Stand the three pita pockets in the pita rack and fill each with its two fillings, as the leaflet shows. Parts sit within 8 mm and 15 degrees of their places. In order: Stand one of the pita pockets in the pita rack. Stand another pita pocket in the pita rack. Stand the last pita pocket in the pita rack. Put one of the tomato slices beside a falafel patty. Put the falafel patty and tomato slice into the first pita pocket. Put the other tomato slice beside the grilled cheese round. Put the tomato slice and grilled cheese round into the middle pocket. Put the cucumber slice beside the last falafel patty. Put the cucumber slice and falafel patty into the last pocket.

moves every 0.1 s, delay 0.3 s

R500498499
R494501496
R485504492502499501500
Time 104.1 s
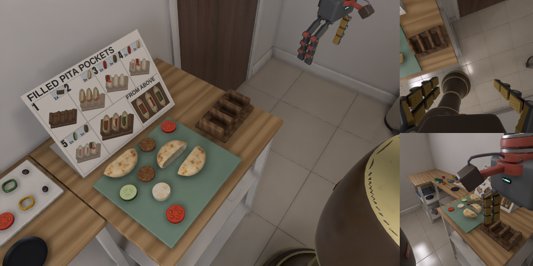C551 R590637439500600499580501559132e604489371

R474509486503498502500
R465512482504497503500
R461517479503497503500
R460518479504497504500
R460518478504497504500
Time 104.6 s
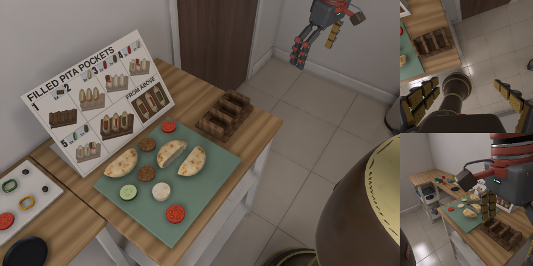C551 R582640436498600502579500561132e602489370

R461517477504497504500
R461516478503497504500
R460516479503497504500
R460516479504497505500
R460516479504497505500
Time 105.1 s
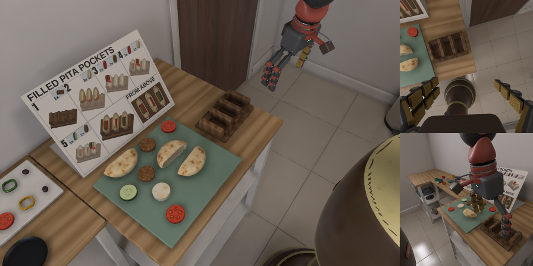C551 R563649426494599508576500564132e592492368

R466513482503497504500
R475510486502498503500
R486506492
hold
hold
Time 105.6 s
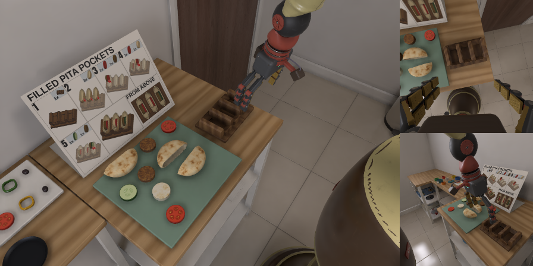C551 R540658416487598514573500568132e580497366

hold
hold
hold
R501497499
hold
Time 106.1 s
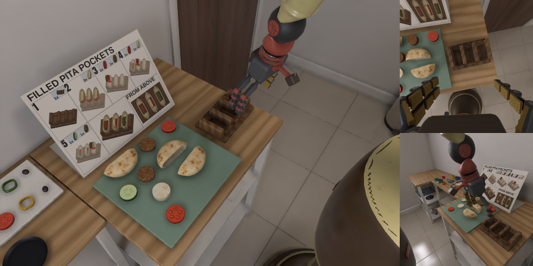C551 R538659414486598514573500569132e577498366

hold
R502499500
hold
R500499499
R492502495501499501500
R481507489503498503500
R470512481504498504500
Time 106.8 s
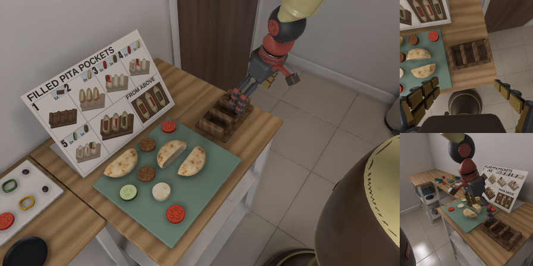C551 R538659414486598514573501569132e577498365

R464514476504498505500
R460515474504497505500e466513496
R459515474504497505500
R457514476504497505500
R458516475504497505500
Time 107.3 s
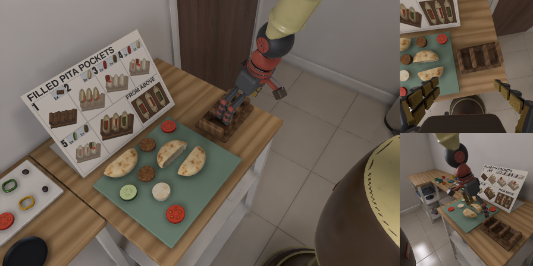C551 R526664408481596518571501570132e569502363

R458514476505497506500
R459514476505497506500
R458513476504497506500
R460512477504497506500
R470509482503497505500
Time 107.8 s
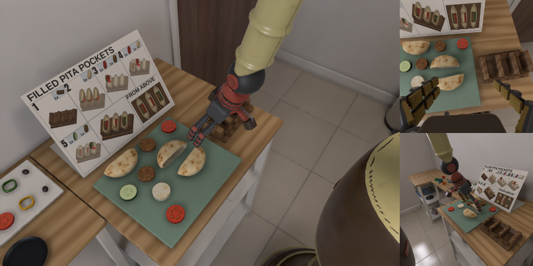C551 R504673395473593525568500574132e551510358

R481506488502498504500
R492502494
R498499498500499501500
hold
hold
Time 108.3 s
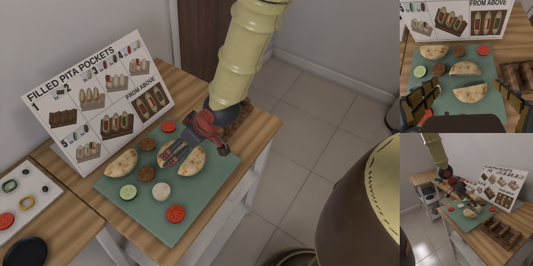C551 R486680385465589530565500576132e540518351

R498505502501500502500
R494512505503500503500
R491519509504501504500
R489521511504501506500
R492521509504501506500
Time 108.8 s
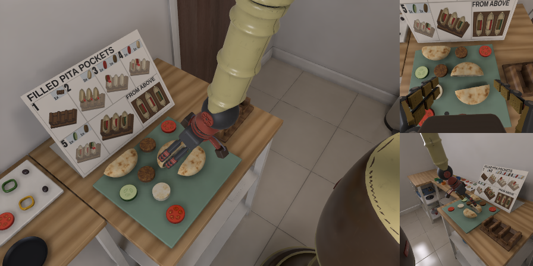C551 R485681385463588530564501577132e539520350

R495518506503501504500
R495514505502500503500
R496513504
R498512504
R499510503
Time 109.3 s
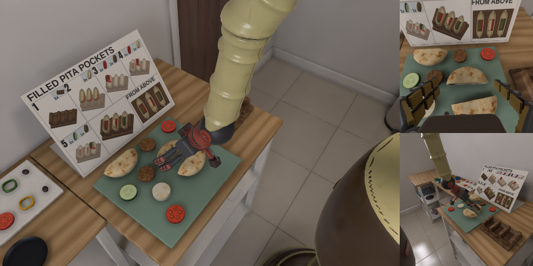C551 R480691390458583536565501576132e534533353

R500507501
R500503500
hold
hold
hold
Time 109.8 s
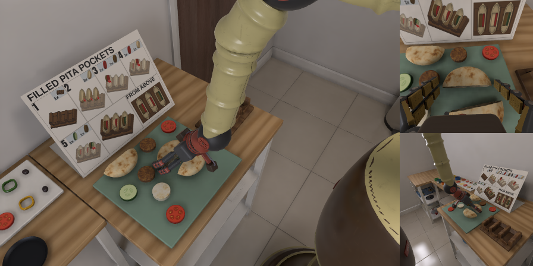C551 R478699392456582537565501576132e532540355

R502499500500500500485
hold
hold
hold
hold
hold
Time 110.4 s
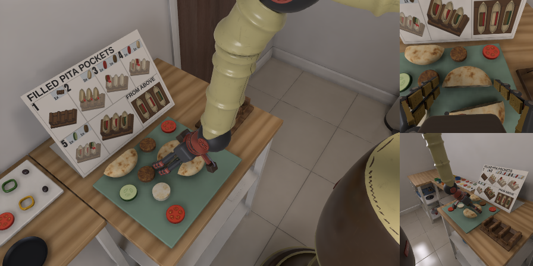C551 R478700392456582537565501576132e531541355

hold
R501498500
hold
hold
hold
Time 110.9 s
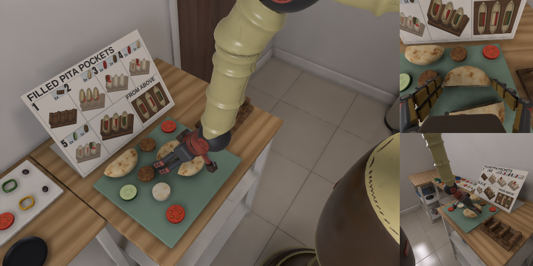C551 R478700392456582537565501576123e531541355

hold
R501493500
R501486500
R500479500
R501475500
R501475500
R501476501
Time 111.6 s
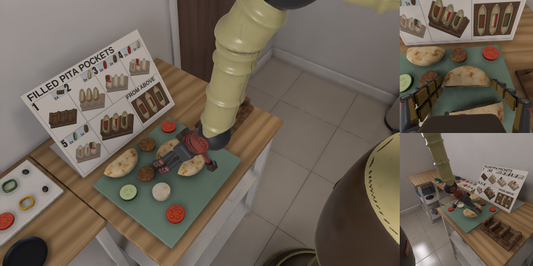C551 R478697392456582537565501576122e532539354

R501481501
R501485501
R501491500
hold
hold
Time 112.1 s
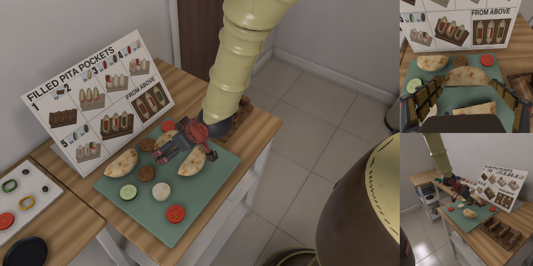C551 R478686392456582537565501576122e536529353

hold
hold
Re503505498
Re508507496
Re510508495
Re510507495
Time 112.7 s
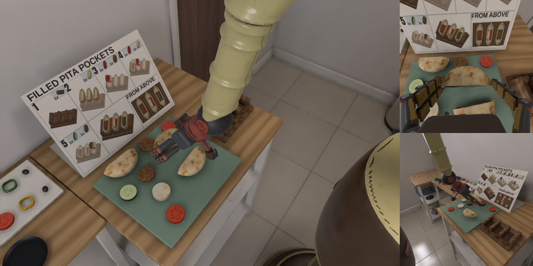C551 R477684392456582537565501576122e536527352

R502496501499501500500
R505495503496503499500
R506491506493505499500
R510491508489508499500
R512489510486509499500
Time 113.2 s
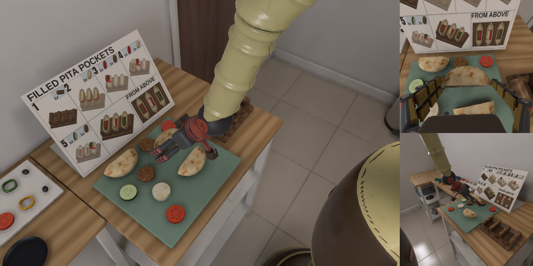C551 R478684392457582536565501576122e542529350

R513489510485510498500
R513490510485510498500
R513491509486510498500
R514490509486509498500
R513490509485509499500
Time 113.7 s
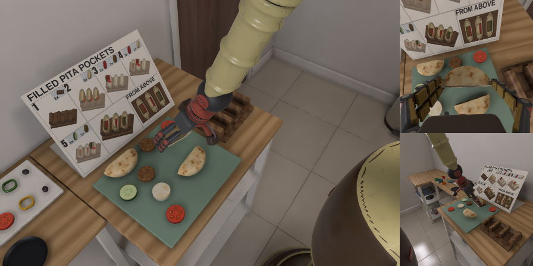C551 R481680396462588527574512566122e549524354

R512492510485510498500
R512493510485510498500
R512493510486509498500
R513494509486509499500
R513494509486510499500
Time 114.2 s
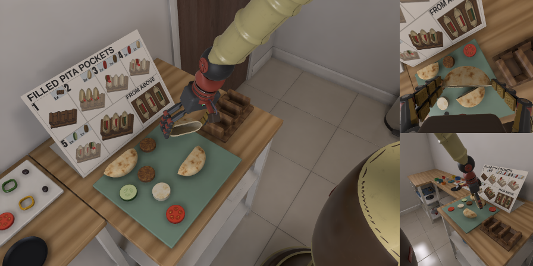C551 R488676401468595506586526544122e562528357

R512494510486510498500
R512495510486509498500
R512497509485509498500
R512497509485510498500
R512497509486510498500
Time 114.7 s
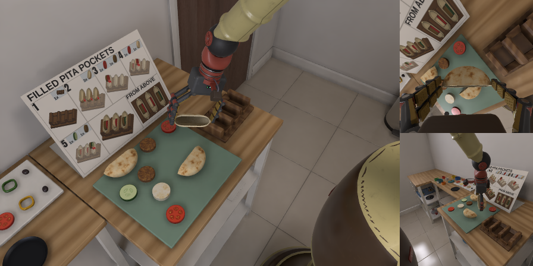C551 R494674405470595489592531523122e564528366

R512497509486510499500
R512498509486510499500
R512499510486509499500
R512500511486509498500
R512501510485510498500
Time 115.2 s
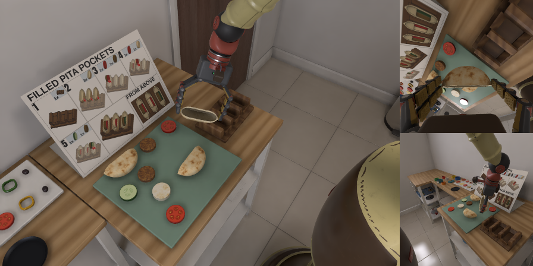C551 R500673411470590468595530495122e566533377

R512502509486510499500
R512503509486510499500
R512504509486510499500
R512504509486509499500
R511506509485509499500
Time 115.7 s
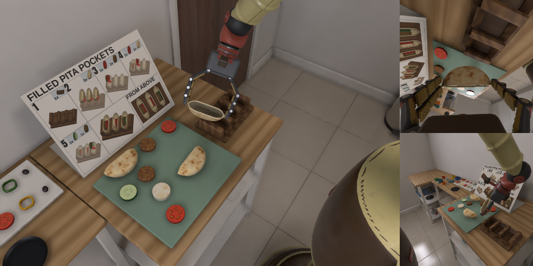C551 R505674416465580451593523471122e569542388

R511507509485510498500
R511508509486510498500
R510507508488509499500
R509505506490507499500
R506503503493505500500
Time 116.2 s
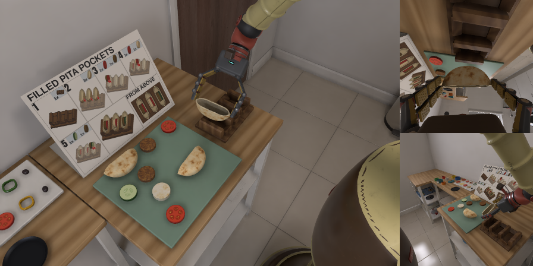C551 R511677421458566438587510451122e573554399

hold
R501499499
hold
hold
hold
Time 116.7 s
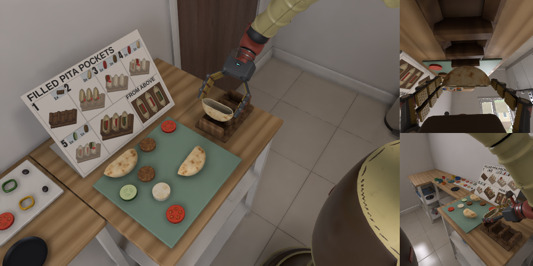C551 R514680424451557434581500441122e577563405

hold
R500499499
hold
R500498498
hold
hold
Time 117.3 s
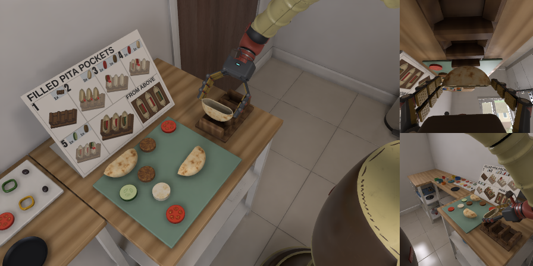C551 R514680424451557434581500441122e577563405

R501502500
R501507501500501500500
R501511501
R501513501
R501512501
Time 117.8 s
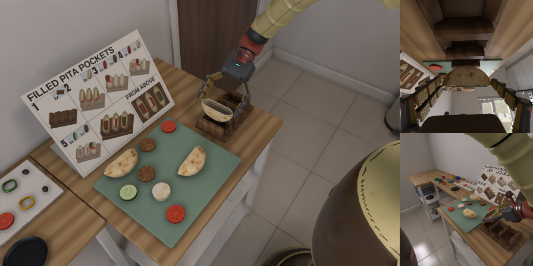C551 R514681424451557434581500441122e577563405

R501511499
R500509500501501500500
R500509499
R500506499
R500504499
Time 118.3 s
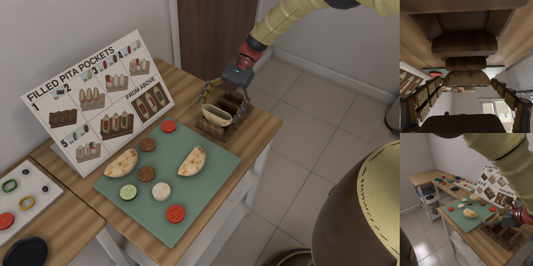C551 R514688425451557434580500440122e576569407

hold
hold
hold
R501498499500500500515
hold
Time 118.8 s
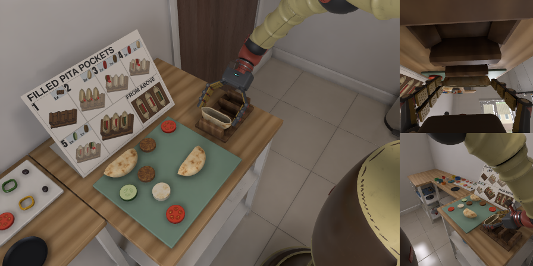C551 R514691425450557435580500440122e576572407

hold
hold
hold
hold
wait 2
R501490500
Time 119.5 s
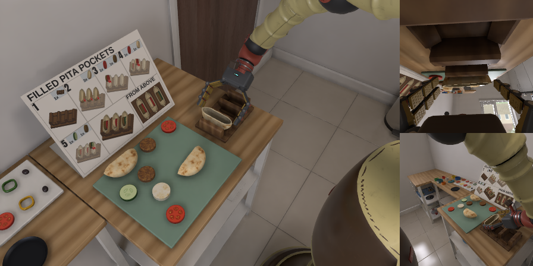C551 R514691425450557435580500440132e576572407

R502481501
R504474503
R504473502500499500500
R502476501500495500500
R500482498501490500500
R497488495502486500500
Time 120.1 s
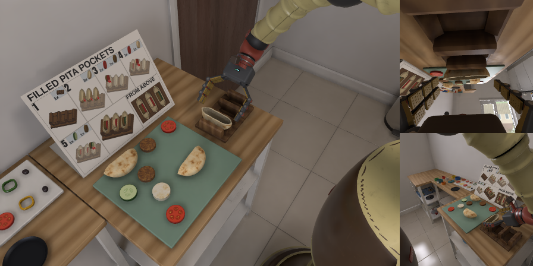C551 R515685426450557435580500440132e577567406

R495490491503484501500
R494491488503483501500
R492491485503483500500
R490491483503483500500
R488492481503483501500
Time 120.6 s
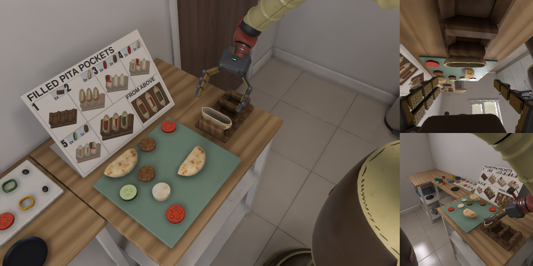C551 R514677425463559429589503455132e573563405

R487493480503483501500
R487493480503483500500
R487494480503483500500
R488496480502483501500
R488496481502483501500
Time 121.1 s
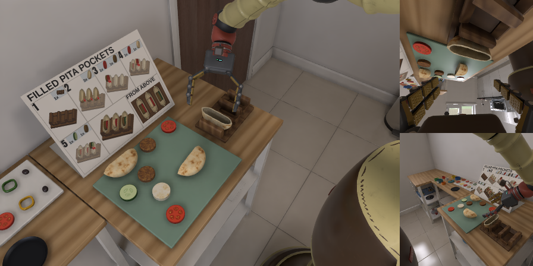C551 R508674416485563424599505485132e562562400

R489497483503483501500
R490497483503483500500
R491499484503483500500
R491500485503483501500
R491501485503483501500
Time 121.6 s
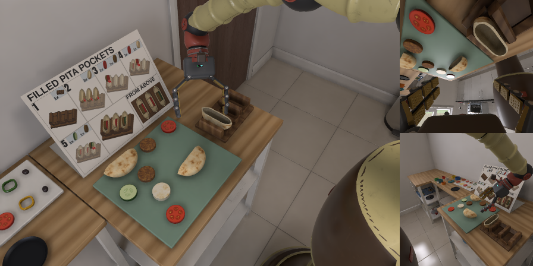C551 R501672407508567426598506517132e550563393

R492503486503483501500
R492504486503483501500
R493506486503484500500
R493508486503484500500
R493509487503483501500
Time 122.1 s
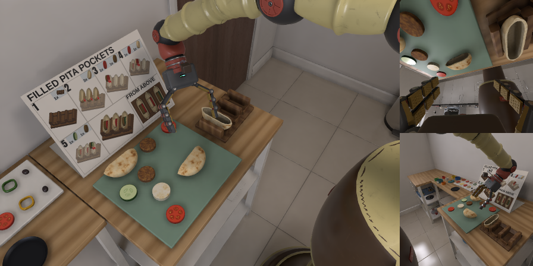C551 R496673400528571435590505544132e540565384

R492510487503483501500
R493512486503483501500
R494513486503484501500
R495509489503487501500
R497506492502491501500
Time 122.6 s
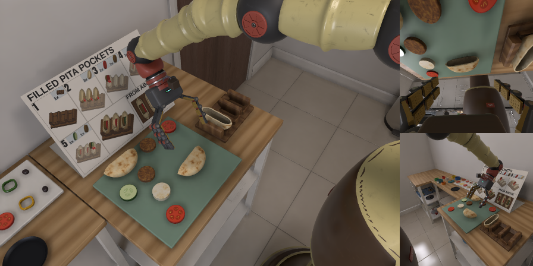C551 R491679393547574452570503572132e531569375

R500503496501495501500
hold
R502498500
hold
hold
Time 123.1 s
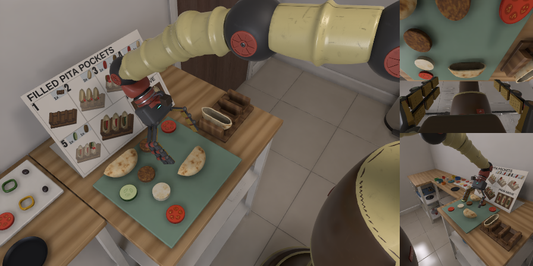C551 R488684388555576465553500585132e526571367

hold
hold
R503497499
hold
hold
hold
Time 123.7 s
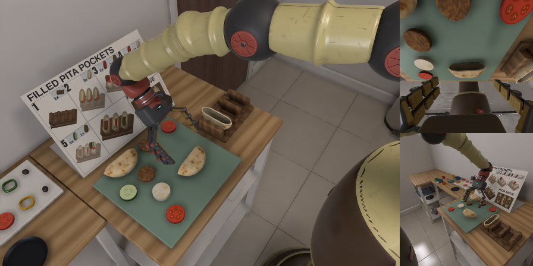C551 R488684388554576465553500585132e526571367

R503505500
R506511499
R508518498
R507519498
R507519497
R507516497
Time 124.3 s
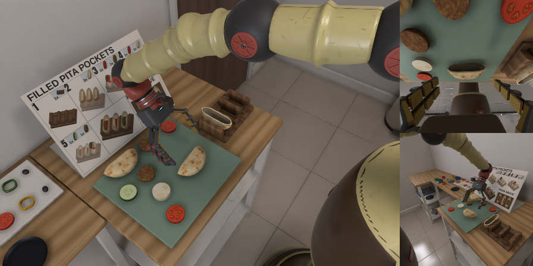C551 R489687387555576465553500585132e526572367

R507513496
R507510497
R506507498
R504504499
hold
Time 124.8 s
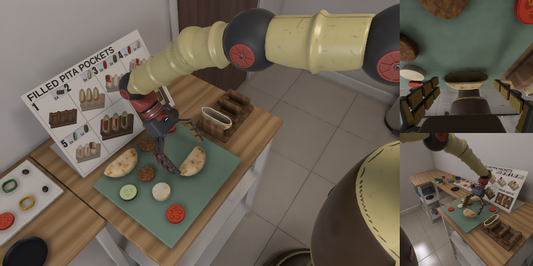C551 R492697386555576465553500585132e526578368

hold
hold
R502498499500500500485
hold
hold
hold
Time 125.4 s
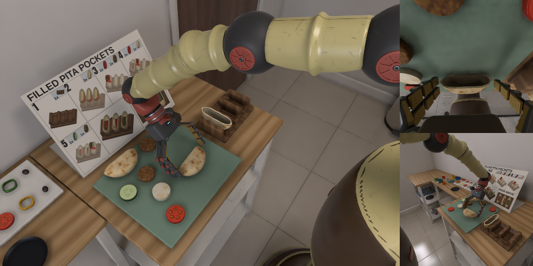C551 R493699386554576465553500585132e526579368

hold
hold
hold
hold
hold
hold
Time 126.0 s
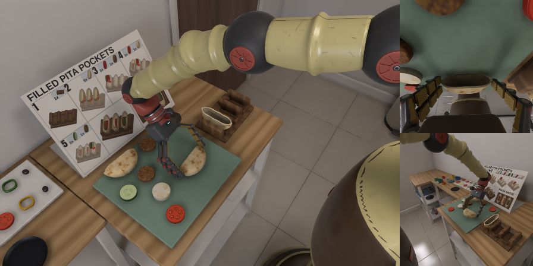C551 R493699386555576465553500585122e526579368

R502491500
R502483501
R502473502
R502468502
R502471501
R502480501
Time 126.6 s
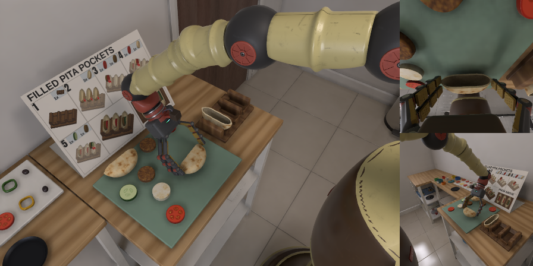C551 R493697386554576465553500585122e526576368

R503490500500500499500
hold
hold
hold
R502494501503502501500
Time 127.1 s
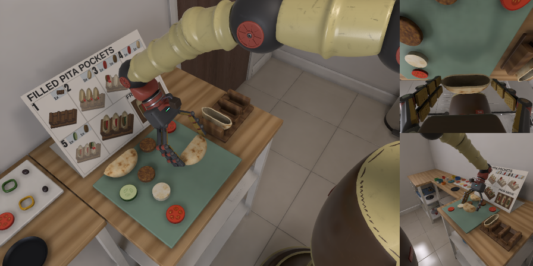C551 R493685387555576466553500585122e528567367

R503491503506505502500
R504488506510508502500
R505487507512509502500
R505485508513510503500
R505485509514510503500
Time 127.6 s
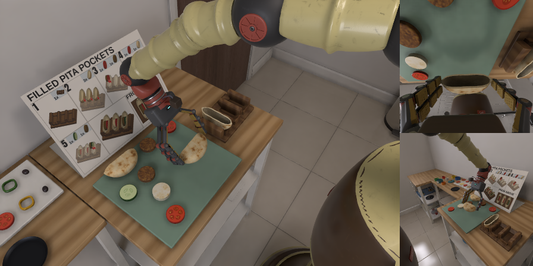C551 R494684387552579468557496582122e529564367

R506485510514510503500
R506486510513509503500
R506487510513509503500
R507489510513510502500
R507489511514510502500
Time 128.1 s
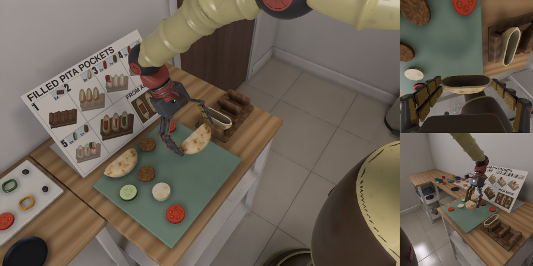C551 R496677392543588480572480567122e535549364

R507490511514510503500
R507490511514509503500
R508491511513509503500
R507491512513510503500
R508492512514510502500
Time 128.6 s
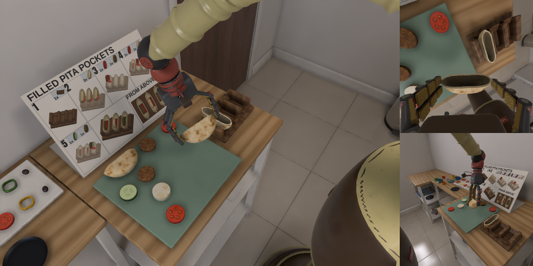C551 R499673397537593493583471548122e541538361

R509493512514510502500
R510495512514509502500
R510496513514509503500
R511497512514510503500
R511498514513510503500
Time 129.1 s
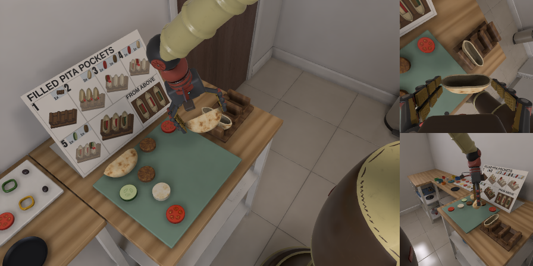C551 R503669404533594511591466521122e545532357

R510498516513509502500
R512499518514509502500
R513499519514510502500
R514500520514510503500
R514500522514510503500
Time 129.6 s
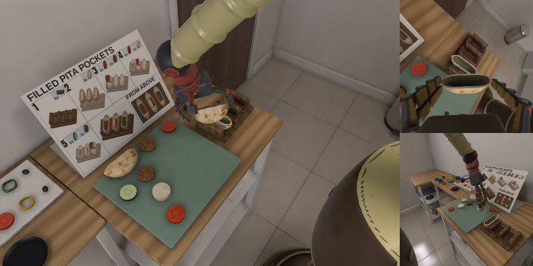C551 R508669412532590528595468496122e549531355

R514500522514509502500
R514500521514509502500
R514502519514510502500
R512502518514510503500
R512502516514509502500
